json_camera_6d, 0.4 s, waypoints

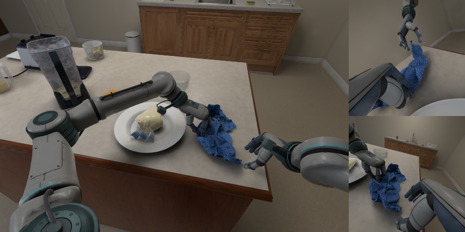R 220 118 530, -40 57 72, 36 -62 69, 50, tips 15 15 122, 21 80 123, 4 80 123, -12 81 120, -28 82 106. L 96 62 667, 18 81 55, -95 0 31, 0, tips 15 -43 120, 21 -57 122, 4 -56 123, -13 -52 120, -28 -54 107. Camera 1419, 0 -74 -67
{"right": {"position": [0.220, 0.118, 0.530], "rotation": [-0.844, -0.535, -0.041, 0.362, -0.624, 0.693], "gripper": 0.050, "thumb": [0.015, 0.015, 0.122], "index": [0.021, 0.080, 0.123], "middle": [0.004, 0.080, 0.123], "ring": [-0.012, 0.081, 0.120], "little": [-0.028, 0.082, 0.106]}, "left": {"position": [0.096, 0.062, 0.667], "rotation": [-0.258, 0.583, -0.770, -0.949, -0.004, 0.315], "gripper": 0.000, "thumb": [0.015, -0.043, 0.120], "index": [0.021, -0.057, 0.122], "middle": [0.004, -0.056, 0.123], "ring": [-0.013, -0.052, 0.120], "little": [-0.028, -0.054, 0.107]}}

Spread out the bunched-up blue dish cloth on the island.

{"right": {"position": [0.205, 0.143, 0.567], "rotation": [-0.877, -0.479, 0.029, 0.363, -0.624, 0.692], "gripper": 0.050, "thumb": [0.015, 0.015, 0.122], "index": [0.021, 0.080, 0.123], "middle": [0.004, 0.080, 0.123], "ring": [-0.012, 0.081, 0.120], "little": [-0.028, 0.082, 0.107]}, "left": {"position": [0.095, 0.066, 0.671], "rotation": [-0.260, 0.579, -0.773, -0.950, -0.008, 0.313], "gripper": 0.004, "thumb": [0.015, -0.039, 0.121], "index": [0.021, -0.057, 0.121], "middle": [0.004, -0.056, 0.123], "ring": [-0.013, -0.052, 0.120], "little": [-0.028, -0.054, 0.107]}}
